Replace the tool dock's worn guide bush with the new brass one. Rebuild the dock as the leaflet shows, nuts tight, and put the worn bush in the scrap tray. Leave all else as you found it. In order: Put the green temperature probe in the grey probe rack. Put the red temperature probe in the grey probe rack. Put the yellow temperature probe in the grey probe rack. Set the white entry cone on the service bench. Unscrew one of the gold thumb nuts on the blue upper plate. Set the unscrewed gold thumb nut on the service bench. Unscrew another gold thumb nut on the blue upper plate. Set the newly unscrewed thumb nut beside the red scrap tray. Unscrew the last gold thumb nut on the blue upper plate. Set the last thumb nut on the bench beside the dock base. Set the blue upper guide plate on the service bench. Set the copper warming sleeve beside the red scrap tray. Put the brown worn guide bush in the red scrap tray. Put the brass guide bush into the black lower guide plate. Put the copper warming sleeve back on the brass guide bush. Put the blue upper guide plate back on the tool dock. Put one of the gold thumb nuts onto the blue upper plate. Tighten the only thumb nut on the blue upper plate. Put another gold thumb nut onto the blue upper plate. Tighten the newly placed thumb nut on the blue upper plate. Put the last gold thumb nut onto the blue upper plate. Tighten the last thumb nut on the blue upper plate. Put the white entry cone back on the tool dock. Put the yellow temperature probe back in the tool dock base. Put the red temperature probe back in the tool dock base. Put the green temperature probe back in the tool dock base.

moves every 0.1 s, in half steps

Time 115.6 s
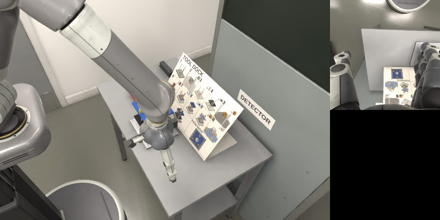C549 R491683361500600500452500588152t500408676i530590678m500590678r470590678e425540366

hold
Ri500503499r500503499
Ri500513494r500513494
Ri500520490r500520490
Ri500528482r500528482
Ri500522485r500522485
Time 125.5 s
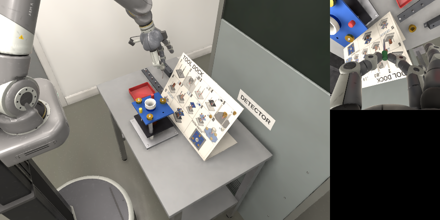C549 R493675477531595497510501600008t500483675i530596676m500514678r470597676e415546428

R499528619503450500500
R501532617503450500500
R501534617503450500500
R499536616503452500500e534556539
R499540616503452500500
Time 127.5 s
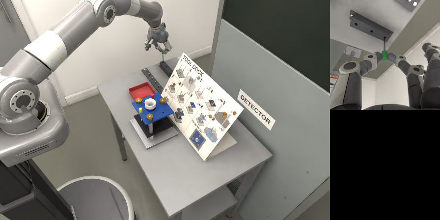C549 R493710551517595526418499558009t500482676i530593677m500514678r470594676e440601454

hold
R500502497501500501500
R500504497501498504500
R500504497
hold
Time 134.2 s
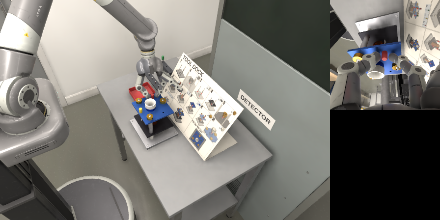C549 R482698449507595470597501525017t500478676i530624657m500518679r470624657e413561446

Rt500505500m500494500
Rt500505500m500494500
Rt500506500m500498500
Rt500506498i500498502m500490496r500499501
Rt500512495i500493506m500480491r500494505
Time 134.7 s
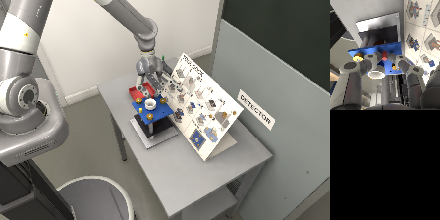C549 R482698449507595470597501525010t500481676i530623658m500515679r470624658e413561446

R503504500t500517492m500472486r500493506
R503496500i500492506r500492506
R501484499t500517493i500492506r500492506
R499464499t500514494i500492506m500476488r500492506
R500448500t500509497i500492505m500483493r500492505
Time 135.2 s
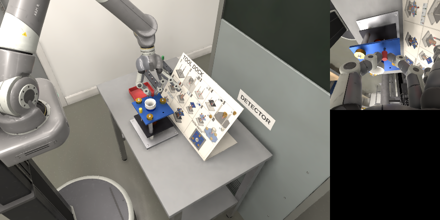C549 R482693449507595470597500525008t500482675i530612667m500514678r470612667e412559444

R500438500t500507498i500492505m500486495r500492505
R500436503500498500500i500492505r500492505e475468477
R502442514500486500500t500509497i500492505m500485494r500492505
R503454533500472500500t500511496i500492504m500482492r500492505
R508472558499450499500t500509496m500484493r500492504
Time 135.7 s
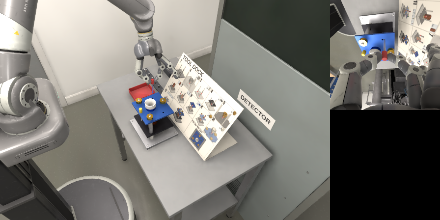C549 R483678455512595473592500540009t500482676i530599674m500514679r470600674e407551438

R513486581499430499500t500508497m500486494
R514498594499420499500t500510496i500496502m500484493r500497501
R515506598500416500500t500511496i500497501m500481492r500498501
R515514598501414499500t500513495m500478490
R518518598503414500500t500515494m500476489
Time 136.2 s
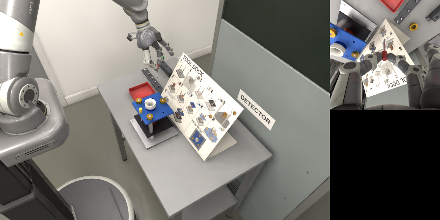C549 R487679481529595489536500593008t500482676i530594676m500514679r470595676e408551438

R518522598503412500500t500516493m500474487
R518526598503412500500t500517492m500473486
R518530598503414500500t500517493
R520532597504414499500
R521536598506412500500
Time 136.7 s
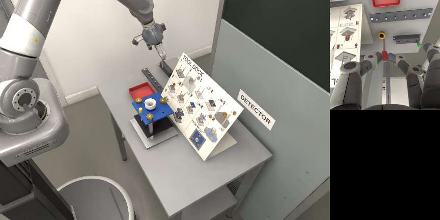C549 R492686506529595511463500593008t500482675i530595676m500514678r470595677e424558438

R521538598504414502500
R521542595504416502500
R520548591504420502500e589592501
R520552583504428502500
R518556574504436502500
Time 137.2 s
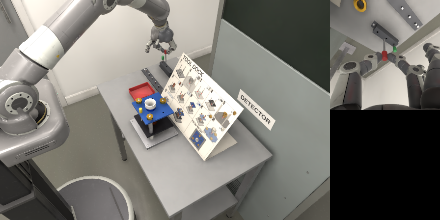C549 R497699534509595529406499535008t500482675i530595676m500514678r470595677e447581439

R513554551504454502500
R508550529504474502500
R502536511503488500500
R500526503t500515494m500474487r500499500
R500516500t500510496i500499501m500482492
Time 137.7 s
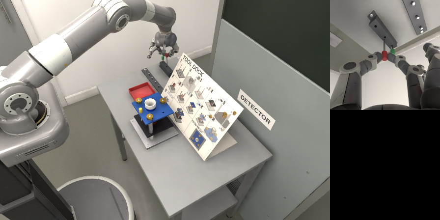C549 R498710540503595531402498517008t500482675i530595676m500514678r470594677e453598442

R500512500t500507497m500486494
hold
hold
hold
R499502499501500501500
R497504497501500504500
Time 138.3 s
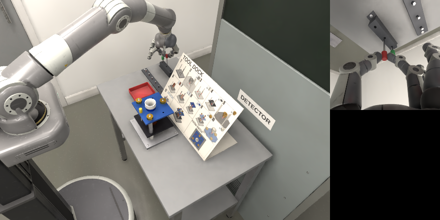C549 R498711540503595531402497517009t500481676i530594677m500514679r470594677e454599442

hold
hold
hold
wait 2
R500502500
R500506500
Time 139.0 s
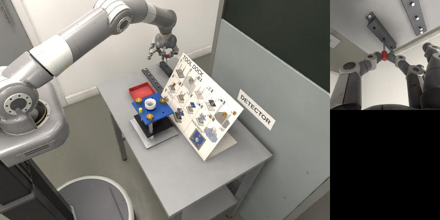C549 R498711540501595532402496517009t500481676i530594677m500514679r470594677e455600442

R500506500
R501506499
R500506500
R500506500
R500502500
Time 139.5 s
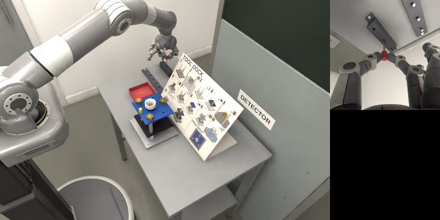C549 R498713540501595532402496517009t500481676i530594677m500514679r470594677e455601442

hold
hold
hold
R500510500
R500520500
R500530500
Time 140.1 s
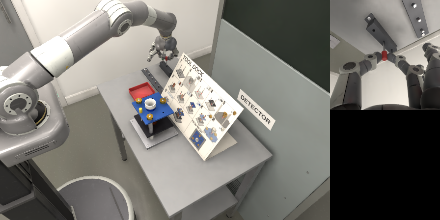C549 R498715540501595532402496517009t500481676i530594677m500514679r470594677e455603442

R500530500
R499526499
R500514500
R500506500
R500502500
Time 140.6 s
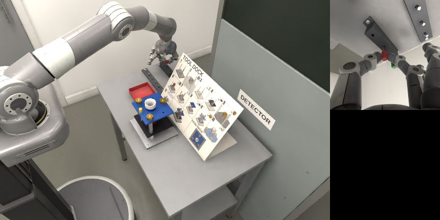C549 R498721540501595532402496517009t500481676i530594677m500514679r470594677e455607443

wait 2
Rt500504499m500493497
R500498500t500500501m500499500
Rt500498500m500501500
R499496499t500497500m500503500
R499492499t500496499m500504499
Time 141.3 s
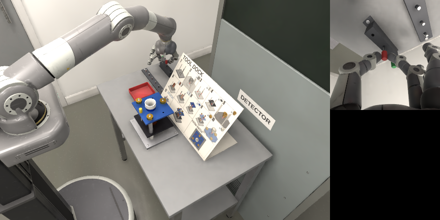C549 R498721540501595532402496517012t500480676i530594677m500516679r470594677e455606443

R501486499t500493499i500509496m500509499r500509496
R500478500t500495500i500517491m500507500r500517491
R499468499500502500500t500498500i500523486m500505500r500520488
R493458484497512500500i500520486r500516490
R484452466496528501500i500514490r500515489
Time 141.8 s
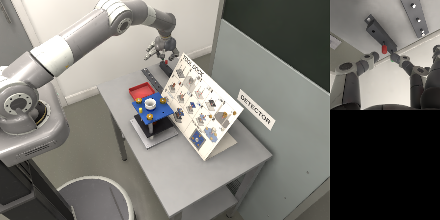C549 R498714539503595531402496521025t500474676i530615665m500523678r470613666e454599442

R471450445494550503500i500509493r500511492
R463452428491566503500i500505496r500507494
R460456414490578504500r500504497
R459462407490586507500i500501499
R462466404490588510500
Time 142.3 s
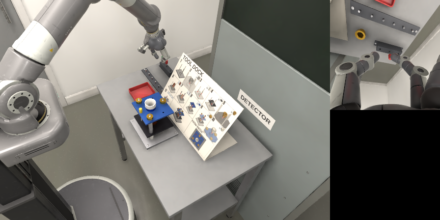C549 R488701518515597519435495576025t500475676i530624658m500524678r470624657e437571440

R463468406490590510500e421442506
R466470408491590511500e431452502
R467474410494588511500i500502498e446460496
R472476409495588513500e459464489
R476478410498590513500e468468483
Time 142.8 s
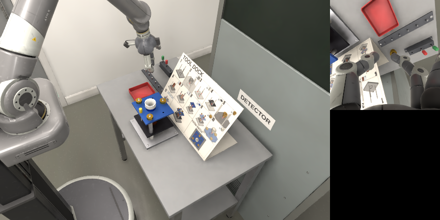C549 R480694495515599503506496600025t500475676i530623659m500524678r470625657e421557438

R476480413501588513500i500503497e474470478
R477482412502588511500
R481482413504588510500
R483484415505588511500
R484488416508588509500
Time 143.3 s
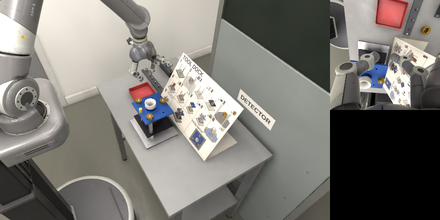C549 R473688468503600500585497553025t500475676i530623659m500524678r470625657e415547430

R487488416508588506500
R488488418510586505500
R491492420510588502500
R494496421510588502500
R494498423510586499500
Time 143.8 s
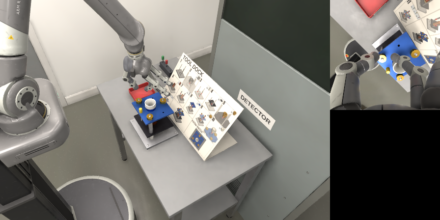C549 R470686446503600508595499470025t500475676i530622659m500524678r470625657e411539418

R497502423509586495500e479484478
R498510425509586495500e483490488
R499524441506570495500
R500536456502552496500
R502542476500528497500
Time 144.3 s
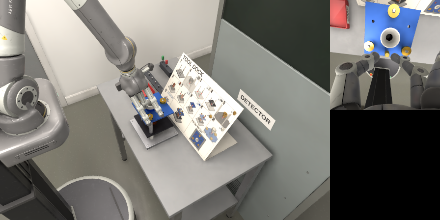C549 R470690428514599509552500415025t500475676i530622659m500524678r470625657e410537416

R500544492
R499534499500500500500
R500522500
R500510500
hold
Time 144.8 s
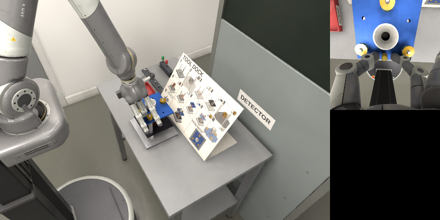C549 R470698427515599508549500413025t500475676i530622659m500524678r470625657e418541417

hold
Rt500502500i500502498m500497500
Rt500504500m500495500
Rt500504500m500495500
Rt500504500m500495500
Rt500504500m500495500
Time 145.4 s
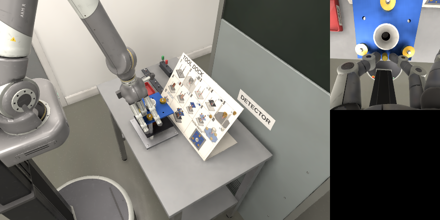C549 R470698427515599509549500413017t500478676i530621660m500519678r470625657e418541417

Rt500504500m500495500
Rt500504500m500495500
Rt500502499m500495498
Rt500508497i500500499m500485494r500497503
Rt500514494i500496503m500476489r500493506
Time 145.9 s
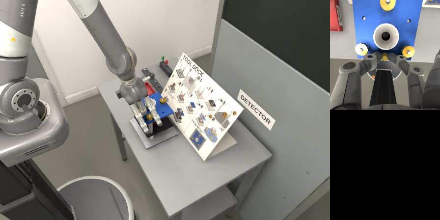C549 R470698427515599509549500413010t500481676i530621660m500515678r470624657e418541417

R499492499t500516493i500493506m500475487r500493506
R499482499t500517493i500494505m500475488r500492506
R499464501i500495503r500492506
R499450501i500496503r500492506
R500438500i500497502r500492505
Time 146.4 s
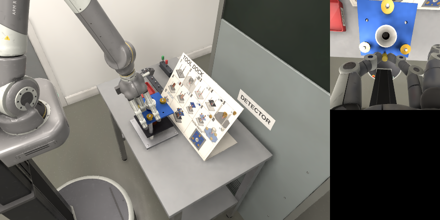C549 R470691427515598509549500413008t500482675i530608670m500514678r470613667e410537415

R501432501r500492505
R507426516500496500500r500493504
R512420533499492499500r500492504
R519420559497486500500i500498501
R529426583497480500500r500494503
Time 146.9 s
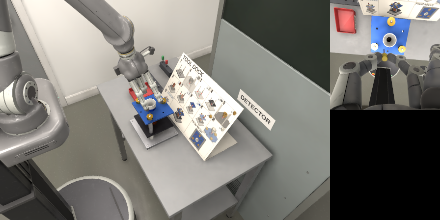C549 R471672432515598510553500415008t500482675i530608670m500514678r470602673e396531407

R535438599497478500500i500498501r500494503
R535448607499476501500i500497502
R536458611500474500500
R538468613500472500500
R539478614500472500500
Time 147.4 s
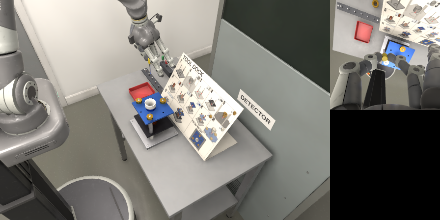C549 R482656463512599511573498431008t500482675i530604673m500514678r470595676e397536419

R540488616501472499500i500501499r500499500
R540498616501472499500
R539506614501472499500e538556569
R539518614501472499500i500498501
R538530613503472497500
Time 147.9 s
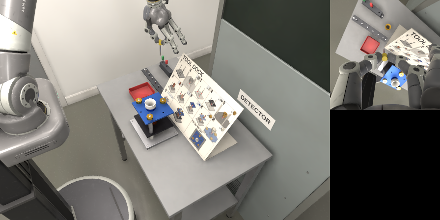C549 R492657495509599512588498453008t500482675i530604672m500514678r470594676e408551438

R538546607503474497500i500496502
R537558600503476497500
R531574591503480497500
R526588580503482497500i500497501
R522600564503484497500
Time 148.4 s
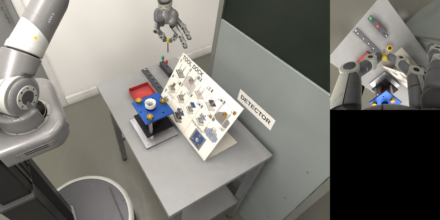C549 R501674522507599514596496473008t500482675i530600674m500514678r470594676e423576453

R520608550504488499500
R514612536504492499500i500496501
R511610523503494497500
R505592511
R503566503
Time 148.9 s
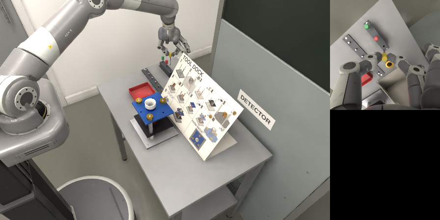C549 R504703531506599515598496481008t500482675i530594676m500514678r470594676e432599459

R503542500
R500526500
R500514500
R500508500
R501504499
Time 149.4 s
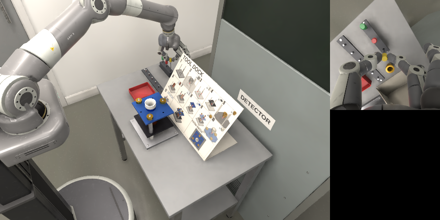C549 R504710531507599516598496481008t500482675i530594676m500514678r470594676e433602459

hold
hold
hold
R500502500500500503500
R500506500501500504500
hold
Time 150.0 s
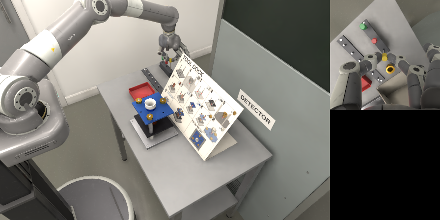C549 R504711531506599516598498481008t500482675i530594676m500514678r470594676e434603459

hold
hold
hold
R500502497
R500504497
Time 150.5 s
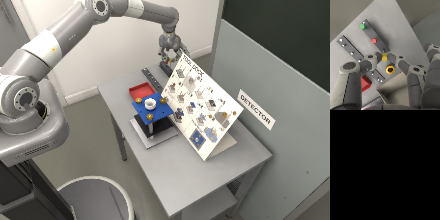C549 R504712531505599516598498481008t500482675i530594676m500514678r470594676e434603459

R500504500
R500504500
R500506500
R500506500
R500504500
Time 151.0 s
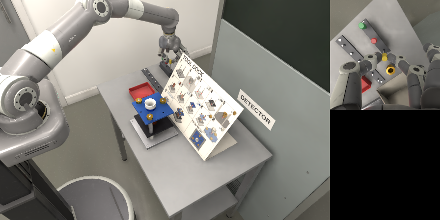C549 R504713531505599516598498481008t500482675i530594676m500514678r470594676e434604459

R500502500
hold
hold
R500510500
R500520500
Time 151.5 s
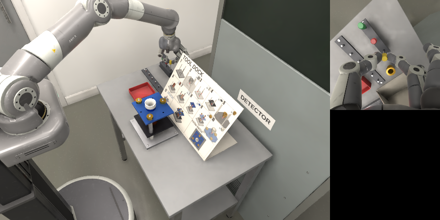C549 R504715531505599516598498481008t500482675i530594676m500514678r470594676e434605459

R500530500
R500532500
R499524499
R499514499
R500506500
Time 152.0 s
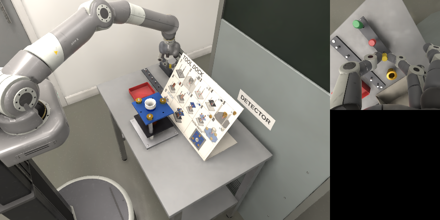C549 R504721531505599516598498481008t500482675i530594676m500514678r470594676e435610459

hold
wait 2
Rt500508497m500487495
R500498500t500501500m500499500
Rt500498500m500501500
R500496500t500497500m500502500
